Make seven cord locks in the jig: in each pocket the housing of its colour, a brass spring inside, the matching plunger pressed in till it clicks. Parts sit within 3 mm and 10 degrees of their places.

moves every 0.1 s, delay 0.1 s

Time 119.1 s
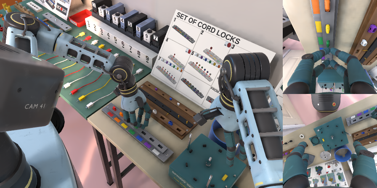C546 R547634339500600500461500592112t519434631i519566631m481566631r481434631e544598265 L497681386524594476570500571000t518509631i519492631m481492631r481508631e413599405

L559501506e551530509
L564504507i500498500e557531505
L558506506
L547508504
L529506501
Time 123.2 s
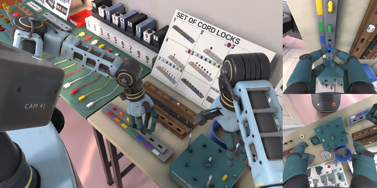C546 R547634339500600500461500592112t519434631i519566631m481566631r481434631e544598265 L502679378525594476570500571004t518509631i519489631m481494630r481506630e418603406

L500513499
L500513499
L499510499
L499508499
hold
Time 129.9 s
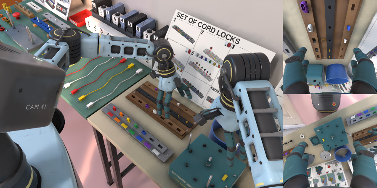C546 R547634339500600500461500592112t519434631i519566631m481566631r481434631e544598265 L529679405524594476571500571112t518566631i519434631m481434631r481566631e440613408

L501503499503479504500t500489500i500511500m500512500r500488500
L501504500503478504500t500489499i500510499m500511499r500490499
L501504500503477504500t500489498i500511500m500511499r500489499
L500504500503477504500t500489494i500511496m500511494r500489494
L500503500503477504500t500485485i500512489m500513487r500487487
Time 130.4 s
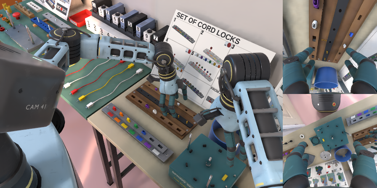C546 R547634339500600500461500592112t519434631i519566631m481566631r481434631e544598265 L529680406525596486548500588077t518546630i519452631m481453631r481547631e440613408

L500503500502477505500t500484483i500515484m500517483r500483483
L500503500502477505500t501487486i500515484m500514485r500486485
L500504500501477505500t500491491i500512488m500510489r500489489
L500504501501477505500t500492495i500509491m500508493r500492493
L499504501501477505500t500491498i500508495m500508496r500492496
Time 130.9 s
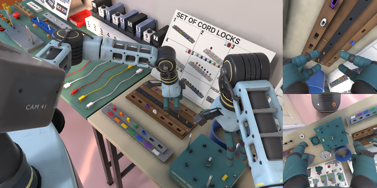C546 R547634339500600500461500592112t519434631i519566631m481566631r481434631e544598265 L529682406521598496516500599037t519526611i519472613m481473612r481527612e442614408

L499504501501478505500t500490499i500508497m500509498r500491498
L498504500501478505500t500495500i500509499m500510499r500491499
L498504500500477505500t500495499i500506499m500506499r500494499
L498504500500477505500t500496500i500505500m500505500r500495500
L497504500499477505500t500498500i500503500m500502500r500498500
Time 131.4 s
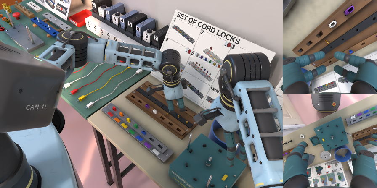C546 R547634339500600500461500592112t519434631i519566631m481566631r481434631e544598265 L529684407514599502484500599016t519515609i519483609m481484609r481516609e445615407

L497503500499477505500t500497498i500505497m500505497r500495497
L497503500498477505500t500499500i500503500m500502500r500498500e510500498
L497503500498477505500t500497498i500504497m500504497r500496497
L497504500498477504500t500495497i500507496m500507496r500493496
L496504500498477504500t500501501i500500501m500500501r500500501
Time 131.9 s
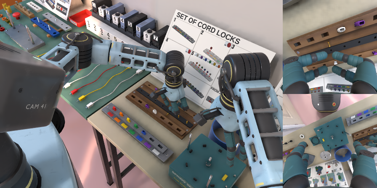C546 R547634339500600500461500592112t519434631i519566631m481566631r481434631e544598265 L528686408505600503450500587005t519510607i519489607m481489607r481511607e449616406

L496504500497477504500t500502502
L496503500497479504500
L497502499498485503500
hold
hold
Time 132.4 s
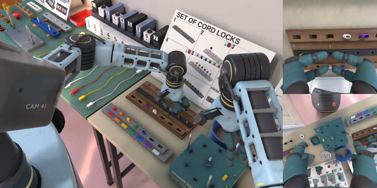C546 R547634339500600500461500592112t519434631i519566631m481566631r481434631e544598265 L526688408500600500430500572008t519512609i519488609m481488609r481512609e451617405

hold
hold
L499507499
L499515499
L499519498
L499518499
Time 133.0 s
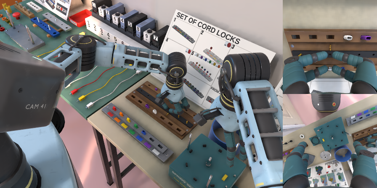C546 R547634339500600500461500592112t519434631i519566631m481566631r481434631e544598265 L526691408500600500429500571009t519512609i519487609m481488609r481512609e452619405

L499513499
hold
L499503499
hold
hold
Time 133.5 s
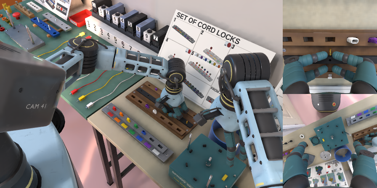C546 R547634339500600500461500592112t519434631i519566631m481566631r481434631e544598265 L526695408500600500429500571009t519512609i519487609m481488609r481512609e452620404

hold
Lt500495500i500505500m500505500r500495500
hold
Lt500495500i500505500r500495500
Lt500495500i500505500m500505500r500495500
L499500499t500499499i500501499m500501499r500499499
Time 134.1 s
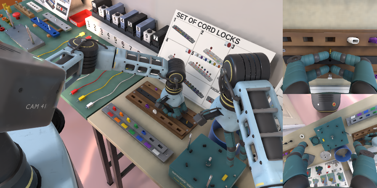C546 R547634339500600500461500592112t519434631i519566631m481566631r481434631e544598265 L526696408500600500429500571000t519508609i519492609m481492609r481508609e452620404

Lt500498498i500504497m500504497r500496497
L499501498
Lt500498499
L500501499i500503499
L500501499
hold
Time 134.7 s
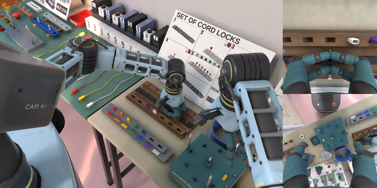C546 R547634339500600500461500592112t519434631i519566631m481566631r481434631e544598265 L526696408500600500429500571000t519506608i519494608m481494608r481506608e452620404

hold
L499500499
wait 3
L500499499
L500497499
L500494499501500499500
L499490499
L499486499
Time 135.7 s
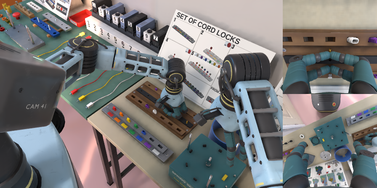C546 R547634339500600500461500592112t519434631i519566631m481566631r481434631e544598265 L526695408500600500429500571000t519506608i519494609m481494608r481506608e452620404

L499484498
L499485499
L499487499
L500491499
hold
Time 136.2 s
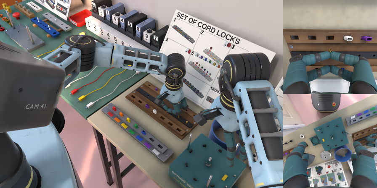C546 R547634339500600500461500592112t519434631i519566631m481566631r481434631e544598265 L526690408501600501429500571000t519506608i519494609m481494608r481506608e451618405

hold
hold
hold
L503498498502507498500t500497498i500506496m500506497r500494497
L507497498504514495500t500495496i500508493m500509494r500492494
L510497498506520493500r500492494
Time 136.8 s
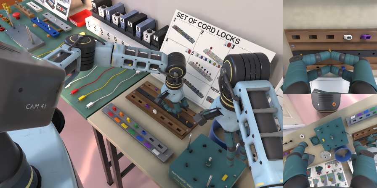C546 R547634339500600500461500592112t519434631i519566631m481566631r481434631e544598265 L527689408502600502434500575000t519506608i519494609m481494608r481506608e450618405

L511496497506522492500i500509493r500492494
L510496497506523491500
L510496497505523491500
L510496497504523491500
L510496497503523490500
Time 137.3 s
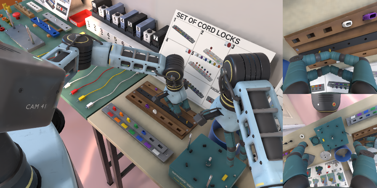C546 R547634339500600500461500592112t519434631i519566631m481566631r481434631e544598265 L531688407514599507458500591000t519506608i519494609m481495608r481506608e449617406

L510496497503523490500
L510497497503523490500
L510497497502523489500
L509497497501523489500
L509496498500522489500
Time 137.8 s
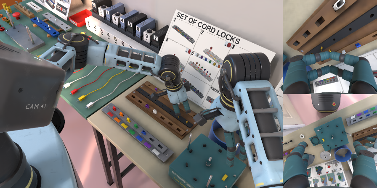C546 R547634339500600500461500592112t519434631i519566631m481566631r481434631e544598265 L536687406530595503489500599000t519506608i519494609m481495608r481506608e445617407

L508496498500522490500
L508496497499522490500
L508496497498523489500
L509496498498523489500
L508496498497523489500
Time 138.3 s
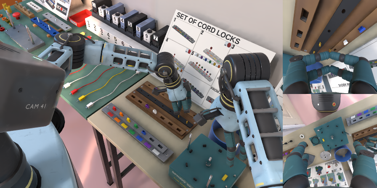C546 R547634339500600500461500592112t519434631i519566631m481566631r481434631e544598265 L540685405542590490522501598000t519506608i519494609m481495608r481506608e443617407

L508497498497523490500
L508496498496523490500
L507497498495523491500
L507496498495523491500
L507496499494523491500
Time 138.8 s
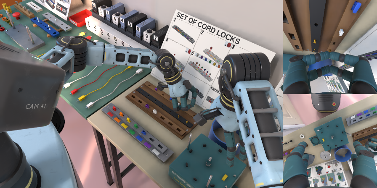C546 R547634339500600500461500592112t519434631i519566631m481566631r481434631e544598265 L544684405547582468555501584000t519506608i519494609m481495608r481506608e445620406

L507496498494522491500
L505497498496515494500
L503498498498508496500
hold
hold
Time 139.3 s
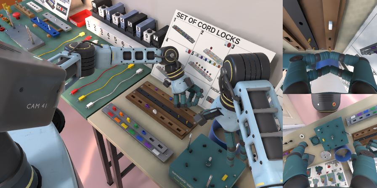C546 R547634339500600500461500592112t519434631i519566631m481566631r481434631e544598265 L546683404546576455570500571000t519506608i519494609m481495608r481506608e450623404

hold
hold
L499507499
L499514499
L499516499
L499513499
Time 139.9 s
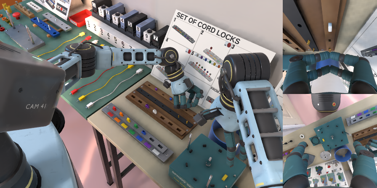C546 R547634339500600500461500592112t519434631i519566631m481566631r481434631e544598265 L546686404546576454570500571000t519506608i519494609m481495608r481506608e451624403

L499511498
L499510499
L498507500
hold
L497500500
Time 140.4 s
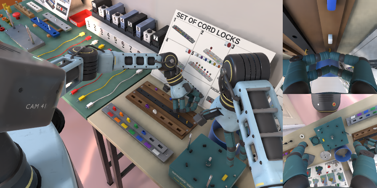C546 R547634339500600500461500592112t519434631i519566631m481566631r481434631e544598265 L546690405546576455570500571000t519506608i519494609m481495608r481506608e452626402

L497499501
L497498501
L497497501
L497496501
L497496501
